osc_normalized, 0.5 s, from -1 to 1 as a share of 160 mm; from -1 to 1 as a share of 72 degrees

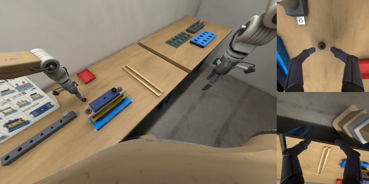R 330 -399 235, 0 0 -100, -71 71 0, 68, tips 0 -43 146, 0 42 147. L 466 330 50, 0 0 -100, 81 58 0, 42, tips 0 30 145, 0 -29 146. Base. Head -9 56. Camera 89 -11 597, 54 -8 -83, -15 -99 0

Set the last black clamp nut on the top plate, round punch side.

[0.000, 0.000, 0.000, 0.000, 0.000, 0.000, -0.07, 0.000, 0.000, 0.000, 0.000, 0.000, 0.000, -0.003, -0.005, -0.008, 0.000, 0.000, 0.000, 0.34, 0.000, 0.000, 0.000, 0.000, 0.000, 0.000, 0.000, 0.000, 0.000, 0.000, 0.000]
